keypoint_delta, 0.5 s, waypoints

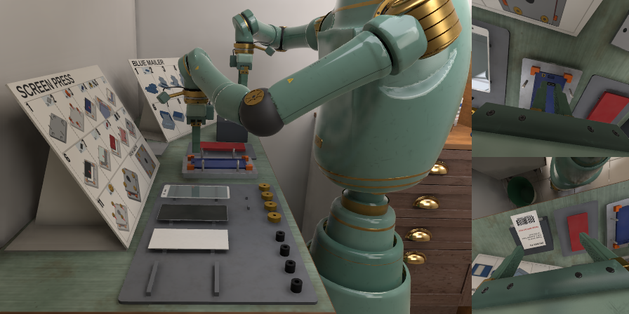R 28 151 1180, 0 100 0, 5 0 -100, 110. L -93 269 895, 1 100 -1, -11 1 99, 15. Base. Camera 334, 2 31 95, 100 -5 0

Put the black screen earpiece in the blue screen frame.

R500500500 L499525501499500497498500506 B500500500
